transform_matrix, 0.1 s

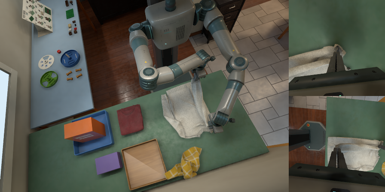R 430 53 190, 0 0 -100, 100 -6 0, 5. L 760 52 29, 0 0 -100, 99 -14 0, 2. Base. Camera 898 -292 1244, -40 -4 -91, 27 95 -16
right matrix: 0.059 0.998 0.000 0.430 0.998 -0.059 -0.001 0.053 -0.001 0.000 -1.000 0.190; gripper: 0.005
left matrix: 0.136 0.991 0.000 0.760 0.991 -0.136 0.000 0.052 0.000 0.000 -1.000 0.029; gripper: 0.002
base: 0.000 0.000 0.000

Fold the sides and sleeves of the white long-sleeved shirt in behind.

right matrix: -0.007 1.000 0.000 0.412 1.000 0.007 0.003 0.055 0.003 0.000 -1.000 0.163; gripper: 0.006
left matrix: 0.137 0.991 -0.002 0.760 0.991 -0.137 0.000 0.052 0.000 -0.002 -1.000 0.029; gripper: 0.000
